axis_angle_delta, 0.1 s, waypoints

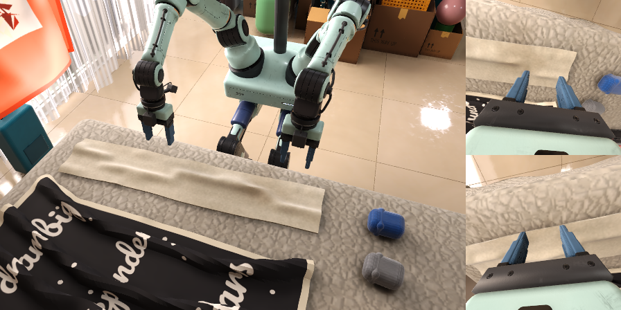R 449 -232 625, 6 1 -100, -1 100 1, 64. L 472 194 701, 8 -1 -100, -2 100 -1, 55. Camera 1129 247 1380, -65 -23 -72, -33 94 0

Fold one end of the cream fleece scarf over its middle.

right position: 2.5 -3.7 0.3; rotation: 0.06 -0.97 0.23 3.5
left position: 1.3 2.4 -3.1; rotation: -0.09 -0.99 0.13 0.3
